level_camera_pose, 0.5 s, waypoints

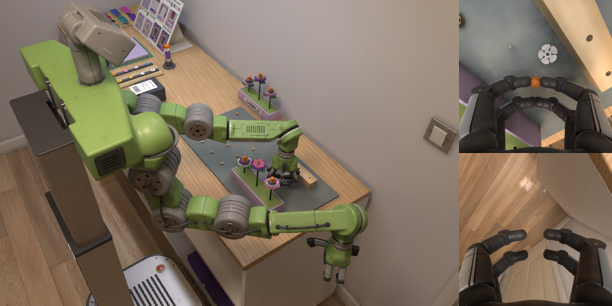R 311 1099 639, 0 100 0, 19 0 98, 24, tips 19 -20 130, 18 20 131, -18 20 130, -18 -20 130. L 204 1149 1041, 0 100 0, 99 0 -16, 10, tips 19 13 130, 18 -13 130, -18 -6 130, -18 6 130. Base. Camera 1180, 0 69 72, 100 0 0
R578775410500600500519500598024t500500500i500500500m500500500r500500500 L551787510500600500599500484010t500500500i500500500m500500500r500500500 B500500500

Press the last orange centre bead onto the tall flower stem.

R578749410500600500519500598024i500499500 L551761510500600500599500484000t500496498i500506497m500505497r500495497
